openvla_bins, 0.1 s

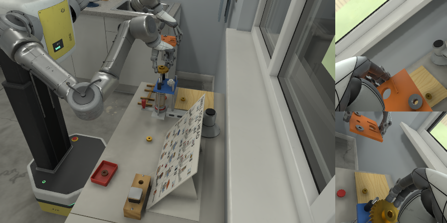R -24 -198 1071, -4 78 62, 75 -38 53, 51, tips 13 15 134, 26 82 135, 7 81 135, -11 46 60. L 1 -372 1258, -6 79 61, -98 -16 11, 91, tips 10 2 134, 25 -106 136, 7 -105 136, -11 -106 131. Base. Camera 816, 5 -79 -61

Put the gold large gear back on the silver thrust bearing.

128 130 129 128 128 128 88 128 128 128 128 128 128 128 128 128 128 128 128 128 128 128 128 128 128 187 128 128 128 128 128 128 128 128 128 128 128 128 128 128 128
